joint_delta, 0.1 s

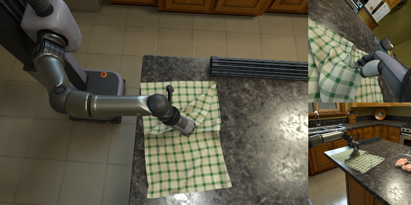R joints 131 54 48 65 -84 -57 31, 617 -404 991, 5 2 -100, 93 -38 4, 0, tips 17 43 100, 18 51 106, 5 42 103, -10 42 102. Torso joints 661. Camera 519 -581 1767, -2 32 -95, 100 7 0

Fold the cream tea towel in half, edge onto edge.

R585492469596418443659500t501525482i498474487m500493496r500501500
